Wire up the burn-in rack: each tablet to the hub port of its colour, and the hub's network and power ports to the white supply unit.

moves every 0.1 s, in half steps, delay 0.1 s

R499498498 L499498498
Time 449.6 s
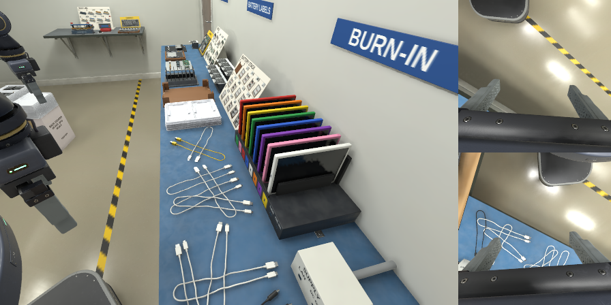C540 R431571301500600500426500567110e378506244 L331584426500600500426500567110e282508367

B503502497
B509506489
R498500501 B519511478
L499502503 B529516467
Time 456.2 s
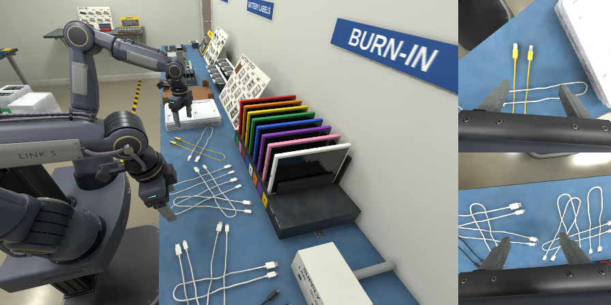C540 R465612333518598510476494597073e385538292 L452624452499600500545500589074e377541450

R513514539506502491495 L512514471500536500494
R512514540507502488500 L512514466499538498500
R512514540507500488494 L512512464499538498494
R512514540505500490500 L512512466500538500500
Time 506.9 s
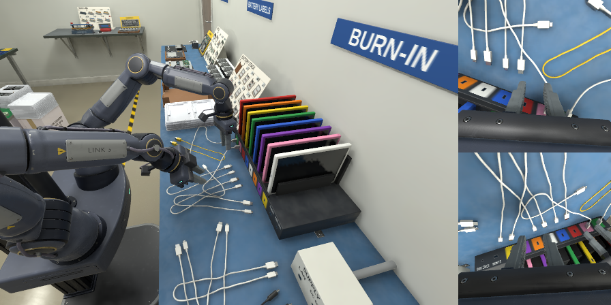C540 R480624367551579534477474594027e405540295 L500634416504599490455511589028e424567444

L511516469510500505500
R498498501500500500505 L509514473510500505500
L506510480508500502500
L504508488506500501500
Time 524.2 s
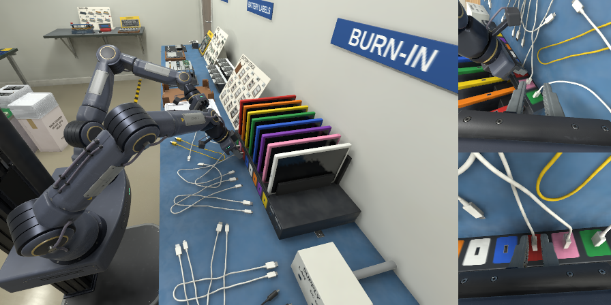C540 R514645420556582514476500597019e445566350 L482625446551562440460579547026e376568484

R481462493 L495486510499496498500
R473458491e488478481 L490476521499494498500
R469466484500498500505 L488468529499492498500
R467480459500488500500 L487460539498490497500e470492498
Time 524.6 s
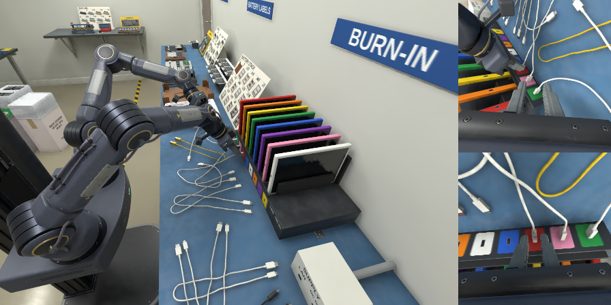C540 R511640420556582514476500597019e443562347 L481623449553561441459579545026e374567484

R465492434500476500503 L483458544496488498500
R469498418500470500500 L481456545496488498500
R475500421500472500500 L482458542499488498500
R487504442500482500500 L483462540499488498500
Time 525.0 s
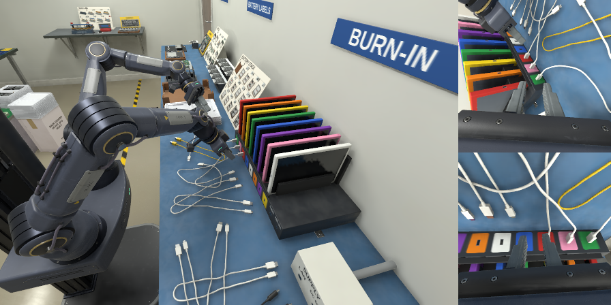C540 R504637408554582522462500593024e440554332 L478614458559559445457581540026e367564482

R496510464 L485464536498490497500
R501516483 L488474526499494498500
R501516487 L491484515500496500500
R500510493 L494490506
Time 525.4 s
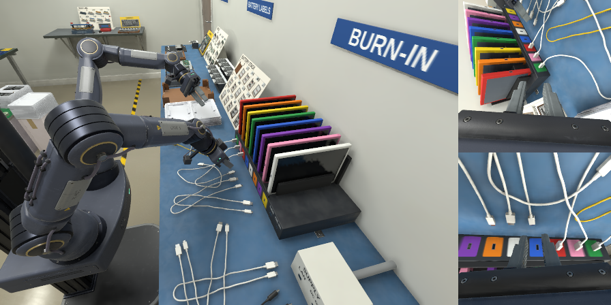C540 R502639399552582526455500589022e438552325 L475607466563558448455582536026e362560479

hold
hold
hold
R506512501
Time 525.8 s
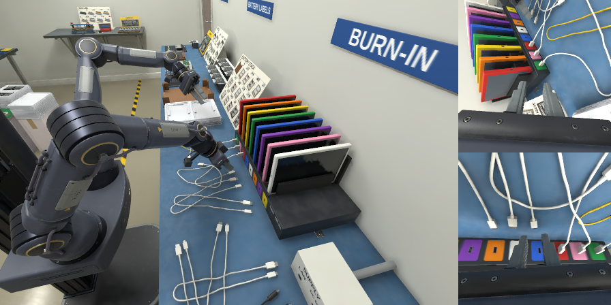C540 R503641398552582526455500589022e439552325 L474606467564558449455582536026e361560479

R511526502500498500500
R512532504
R509528503500500500500
R504522502
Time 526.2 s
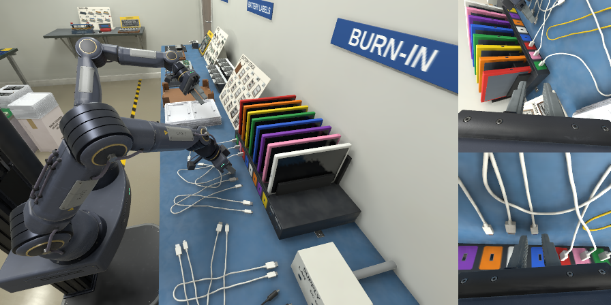C540 R505646399551582526455500589022e441555327 L474606467564558449455582536026e361560479

R500514500
R498510497
R498506497
hold
